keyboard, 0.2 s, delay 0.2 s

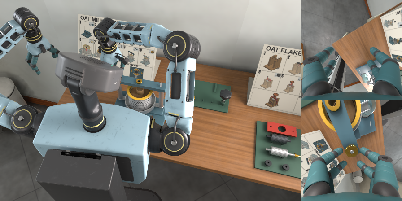R -170 835 776, 0 100 0, -57 0 -82, 38, tips 18 -28 131, 19 26 131, -19 20 130, -19 -21 130. L -456 813 815, 0 100 0, 71 0 70, 84, tips 18 50 131, 19 -50 131, -19 -50 131, -19 50 131. Base. Camera 1083, -1 80 60, 100 2 0

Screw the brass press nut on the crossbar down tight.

R> d1 s8 q24 x2 L> x1
